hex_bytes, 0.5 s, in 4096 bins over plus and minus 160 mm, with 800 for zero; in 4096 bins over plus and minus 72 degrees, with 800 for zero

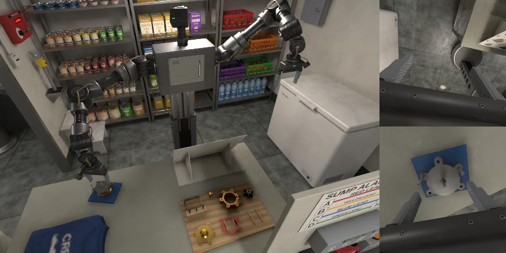R -525 897 666, 0 100 0, -99 0 11, 89. L 527 542 1041, 0 100 0, -97 0 -25, 110. Base. Camera 1023, -2 63 78, 100 4 0

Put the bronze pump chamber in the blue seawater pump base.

7FD7FF7178017FCAC431F800800800800800800000800800800
